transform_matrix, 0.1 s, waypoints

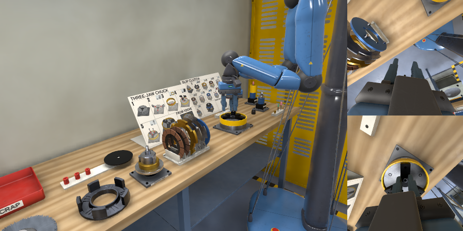R 368 -95 111, 0 0 -100, -95 -30 0, 19. L 340 229 218, 1 0 -100, -93 -36 -1, 38. Base. Camera 166 1216 533, 40 -86 -33, -91 -40 -7
right matrix: 0.300 -0.954 0.005 0.368 -0.954 -0.300 -0.001 -0.095 0.002 -0.004 -1.000 0.111; gripper: 0.019
left matrix: 0.357 -0.934 0.007 0.340 -0.934 -0.357 0.000 0.229 0.002 -0.007 -1.000 0.218; gripper: 0.038
base: 0.000 0.000 0.000

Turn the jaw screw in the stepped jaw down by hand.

right matrix: 0.556 -0.831 0.004 0.369 -0.831 -0.556 0.001 -0.095 0.002 -0.004 -1.000 0.110
left matrix: 0.357 -0.934 0.003 0.340 -0.934 -0.357 0.000 0.229 0.001 -0.003 -1.000 0.217
